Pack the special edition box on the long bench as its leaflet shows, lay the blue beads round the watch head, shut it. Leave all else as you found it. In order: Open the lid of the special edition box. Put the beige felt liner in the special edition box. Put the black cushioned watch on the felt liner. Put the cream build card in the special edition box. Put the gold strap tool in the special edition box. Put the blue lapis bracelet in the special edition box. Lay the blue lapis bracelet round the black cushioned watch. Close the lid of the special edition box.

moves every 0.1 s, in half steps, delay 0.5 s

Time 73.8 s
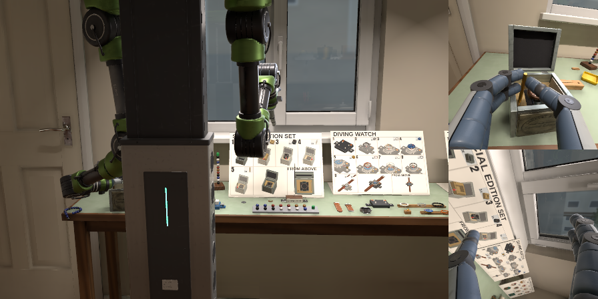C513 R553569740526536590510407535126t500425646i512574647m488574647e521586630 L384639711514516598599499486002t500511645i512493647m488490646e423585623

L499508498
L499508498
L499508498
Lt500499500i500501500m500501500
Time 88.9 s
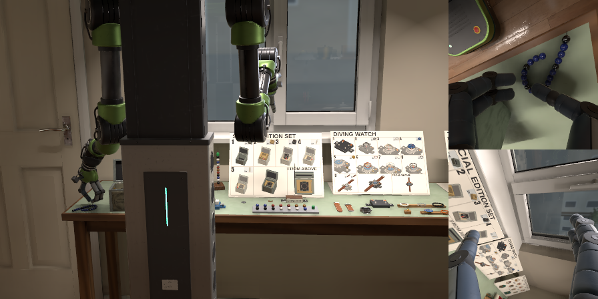C513 R553555740526536590510407535126t500425646i512574647m488574647e521573632 L360664714509599493418511557020t500519629i512482631m488482631e406574636

L501530497
L501532497
L501530497
L501526497
L501516497
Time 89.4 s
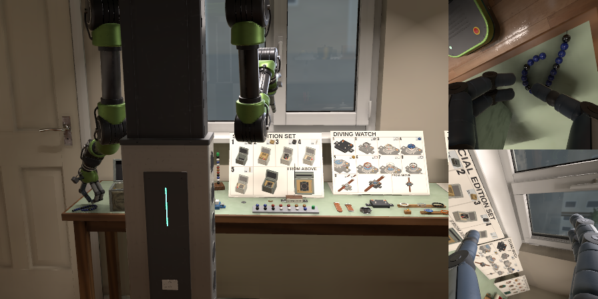C513 R553555740526536590510407535126t500425646i512574647m488574647e521573632 L361664714509599494419511558020t500519629i512482631m488482631e406574636

hold
hold
Lt500496500i500505500m500504500
Lt500495500m500505500
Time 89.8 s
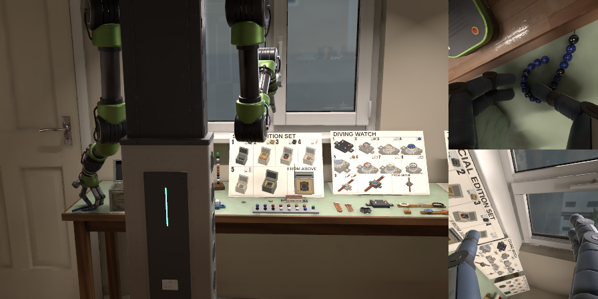C513 R553555740526536590510407535126t500425646i512574647m488574647e521573632 L361669714509599494419511558020t500519629i512482631m488482631e405573638

Li500505500m500505500
Lt500495500i500505500m500505500
Lt500495500i500505500m500505500
Lt500495500i500505500m500505500
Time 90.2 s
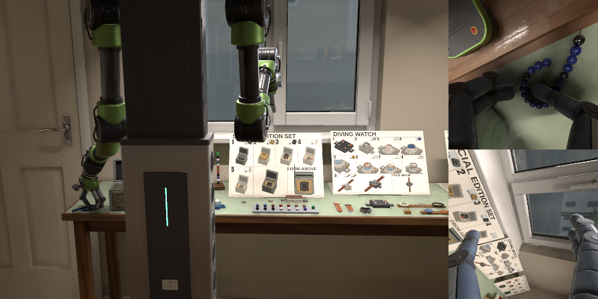C513 R552555740526536590510407535126t500425646i512574647m488574647e521573632 L361672714509599494419511558020t500519629i512482631m488482631e405573639

Lt500495500i500506500m500505500
Lt500499500i500501499m500501500
Lt500498498i500502497m500502498
Lt500497497i500504496m500503497
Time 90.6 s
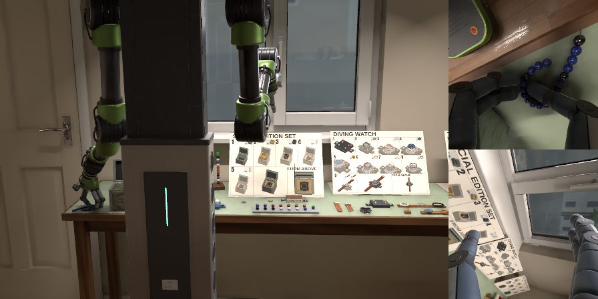C513 R552555740526536590510407535126t500425646i512574647m488574647e521573632 L361672714509599494419511558009t500514629i512488631m488487631e405573639

Lt500495497i500505497m500504497
hold
hold
Lm500505497
